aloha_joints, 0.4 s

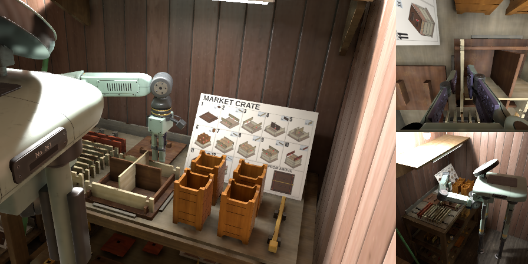R joints -36 112 77 112 65 93 19, 612 -178 110, 0 0 -100, -99 15 0, 22. Torso joints 602. Base. Camera -379 -470 663, 90 15 -41, 19 -98 6
[-0.634, 1.951, 1.344, 1.962, 1.136, 1.623, 0.338, 0.18, 0.602, 0.000, 0.000, 0.000]

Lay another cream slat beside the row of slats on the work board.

[-0.636, 1.943, 1.354, 1.973, 1.148, 1.612, 0.335, 0.18, 0.602, 0.000, 0.000, 0.000]
